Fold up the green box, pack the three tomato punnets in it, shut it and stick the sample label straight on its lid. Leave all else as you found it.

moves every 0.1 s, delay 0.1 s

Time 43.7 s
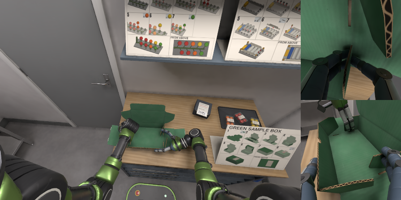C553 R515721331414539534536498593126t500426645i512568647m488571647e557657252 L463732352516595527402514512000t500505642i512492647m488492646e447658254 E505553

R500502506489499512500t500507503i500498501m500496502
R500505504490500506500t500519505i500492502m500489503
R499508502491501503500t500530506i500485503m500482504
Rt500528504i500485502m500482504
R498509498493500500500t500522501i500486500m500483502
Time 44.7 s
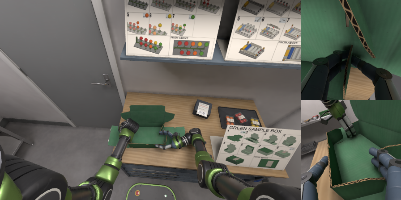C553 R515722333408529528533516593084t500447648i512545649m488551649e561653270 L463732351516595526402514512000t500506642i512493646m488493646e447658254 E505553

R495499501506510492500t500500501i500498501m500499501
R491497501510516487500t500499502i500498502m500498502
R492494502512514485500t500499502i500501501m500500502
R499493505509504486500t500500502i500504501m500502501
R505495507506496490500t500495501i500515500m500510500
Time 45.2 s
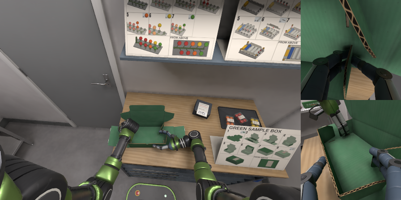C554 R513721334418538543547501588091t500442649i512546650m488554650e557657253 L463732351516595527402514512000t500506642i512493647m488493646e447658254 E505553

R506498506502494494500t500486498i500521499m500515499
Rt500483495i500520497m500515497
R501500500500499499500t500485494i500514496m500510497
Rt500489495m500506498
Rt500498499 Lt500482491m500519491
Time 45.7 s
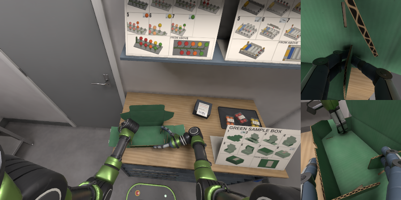C554 R515721336419542540542495591126t500423645i512570648m488571648e557657253 L463732351516595526402514512000t500506642i512493647m488493646e447658253 E505553

R499499499t500503501i500502499m500502499
Rt500505502
R500500500499499501500t500504502i500501500
R501501500497496503500
R501504501496495504500t500503501
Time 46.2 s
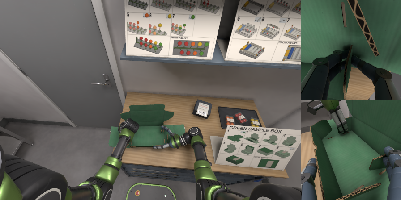C554 R515721336418542539541496591126t500424645i512574647m488574646e557657253 L463732351516595526402514512000t500506643i512493647m488493646e447658254 E505553

R500506501495496505500
R500507500495498505500
hold
Ri500502499
hold
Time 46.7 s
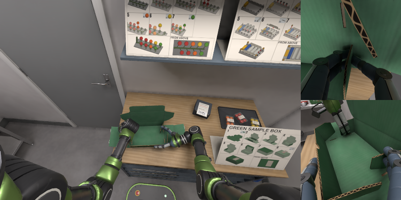C553 R515721337414538535537500593126t500426646i512573647m488574646e559655261 L463732352516595527402514512000t500507643i512493647m488493646e447658254 E505553

Rt500499500i500502499
hold
R499505499t500503500i500498500m500496501
R498505502493502502500t500504501m500497501
R498505504491503504500t500507502i500496501m500494502
R498506506489504505500t500506503i500496502
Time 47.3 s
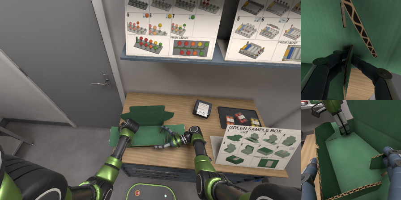C553 R515721337414538535538500593126t500427646i512572647m488573646e559655261 L463732352516595526402514512000t500507643i512493647m488493646e447658254 E505553

R499506506488505505500t500507502i500496501m500494502
Rt500504501
R499509501t500502500i500501499m500499500
hold
Rt500504501
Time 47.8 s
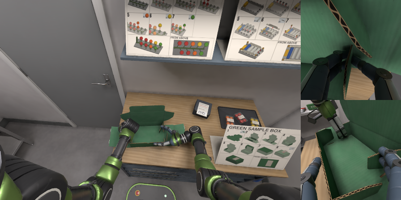C553 R515720340414535538542505591117t500431647i512564649m488567648e559655264 L463732352516595527402514512000t500507643i512493647m488493646e447658255 E505553

Ri500502499m500499500
Lt500481490i500521488m500518492
Lt500489495i500512494m500510496
Lt500499500i500501500m500501500
Lt500501500i500499500m500499500
Lt500503500i500498500m500498500
Lt500503499i500497499m500497499
Lt500507500i500491499m500492499
Lt500509502i500490500
Lt500506502i500490500m500494500
Lt500503502i500496501
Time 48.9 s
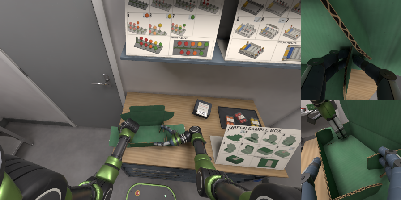C553 R515720340414535538542505591118t500430647i512564648m488566648e559655264 L463733352516595526402514512009t500513643i512487646m488487646e447658255 E505553

Li500500501
L500491502t500510501i500496500m500494500
L500470502t500511501i500496500
L497452499498500494500t500509501i500494500m500493500
L490444493493499482500t500507500i500493500m500492500
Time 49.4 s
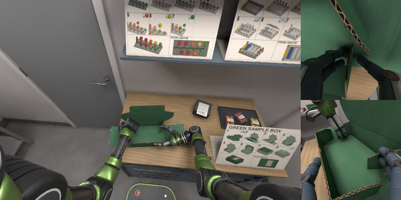C553 R515720340414535538542505591118t500430647i512564648m488566648e559655264 L463731352516595526402513512024t500521645i512480647m488481646e447658255 E505553

L485446484488499471500t500505500i500493500m500492500
L485451473485499464500t500508500i500490500m500490500
L489460462484500462500t500505500i500494500m500494500
L495472452484500461500t500510500i500490500m500490500
L499490455487500467500i500492500
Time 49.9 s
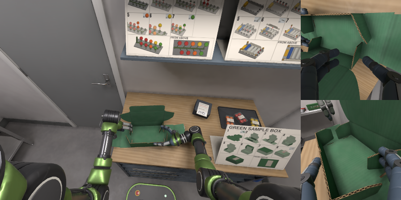C553 R515720340414535538542505591118t500430647i512564648m488566648e559655264 L459707343551585512414551505048t500533646i512468647m488468646e445658250 E505553

L501511471491500478500
L501528489
L501538501
L507536509499501500500
L522527519500503503500
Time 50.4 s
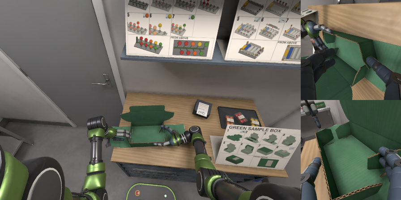C553 R515720340414535538542506591118t500430647i512564648m488567648e559655264 L460711331575566503434575498063t500541646i512460647m488461646e446658246 E505553

L535517521500511505500
L543508515501524506500
L544504502501535506500
L542502489502542505500
L536501479502542505500
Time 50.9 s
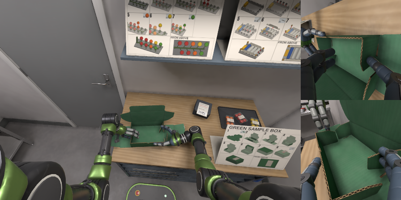C553 R515720340414535538542506591118t500430647i512564648m488567648e559655264 L473718336569571486430571514064t500541646i512460647m488461646e446658256 E505553

L528501474502539504500
L519501473502532503500
L511501477502525502500
L504499489501512501500
L496496509499492499500
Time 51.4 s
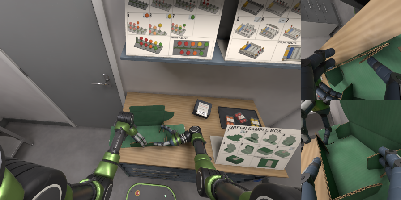C553 R515720340414535538542506591118t500430647i512564648m488566648e559655264 L483719325549576456444565551064t500542646i512460647m488461646e447658257 E505553

L486489524497472497500
R499509499491501501500 L474478532497457495500t500497500
L460472529497458495500t500501500i500498500m500497500
L447475519498471495500
L438481511498483494500t500506500i500493500m500493500
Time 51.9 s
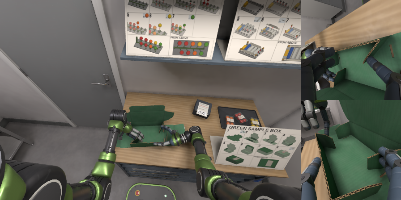C553 R515720340414535538542506590118t500430647i512563648m488566648e559655264 L477712333564573475433569527064t500541646i512460647m488460646e446658257 E505553

L434486505498489492500t500506500
L432489503498489490500t500506500i500494500m500494500
L431491502498488488500t500507500i500494500m500494500
L430493502498488488500t500507500i500493500m500493500
L430496502499487488500t500508500i500492500m500492500
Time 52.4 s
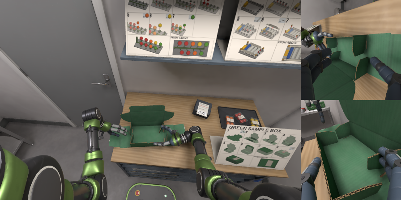C553 R515720340414535538542506590118t500430647i512564648m488566648e559655264 L449705336577563489438578511080t500549646i512452647m488452647e442657258 E505553

L440507502499488488500i500494500m500494500
L460529501499489489500t500507500i500492500m500492500
R499510499 L481540501498491492500
L494531500t500504500
hold
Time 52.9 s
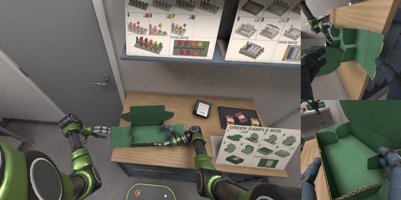C553 R515720340414535538542506590118t500430647i512564648m488567648e560655264 L428711337588548502452588499102t500560646i512441647m488441647e435656265 E505553

L501504501500499500500
hold
hold
L505514501t500498500i500502500m500502500
Rt500505501i500501500 L510525501t500499500i500501500m500501500
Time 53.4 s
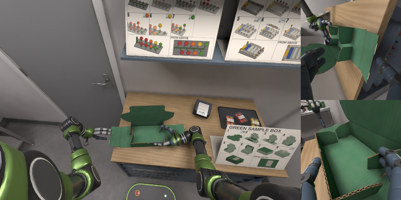C553 R515720340414535538542506590118t500430647i512564648m488567648e559655264 L427715337588547504454589498105t500561646i512440647m488440647e434656266 E505553

Rt500504500i500502499m500499500 L520524502t500498500i500502500m500502500
Rt500503500i500503499m500501500 L526515502t500499500i500501500
Rt500502500 L522506502
Ri500504499 Lt500499500m500501500
Rt500502501 Lt500501500i500499500
